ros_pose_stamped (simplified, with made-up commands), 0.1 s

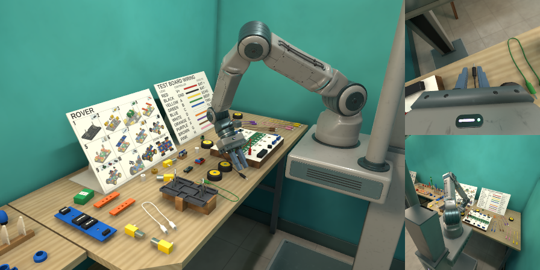R 347 164 45, -62 20 -76, 33 94 -2, 21. Base. Camera -73 1168 609, 47 -80 -38, -85 -52 2
pose: {position: {x: 0.3471, y: 0.1638, z: 0.0450}, orientation: {x: -0.163, y: -0.923, z: -0.047, w: 0.345}}
gripper: {position: 0.0214}
base: {forward: 0.0000, left: 0.0000, turn_left: 0.000}

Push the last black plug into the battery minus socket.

pose: {position: {x: 0.3455, y: 0.1645, z: 0.0341}, orientation: {x: -0.163, y: -0.923, z: -0.049, w: 0.344}}
base: {forward: -0.0001, left: 0.0000, turn_left: -0.001}
